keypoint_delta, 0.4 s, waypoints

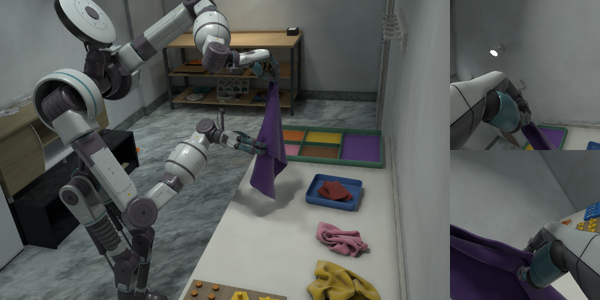R 90 721 1433, 95 29 -9, -3 -20 -98, 5, tips 25 48 152, 31 73 154, 6 72 154. L 150 475 1515, 53 82 24, -75 58 -33, 0, tips 24 -57 151, 30 -67 153, 6 -64 155. Base. Camera 1024, -3 45 89, 100 7 0

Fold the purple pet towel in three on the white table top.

R500498494500506526498495472t496484502i499511500m500511501 L500500500t501476488i500513494m501512494 B500500500
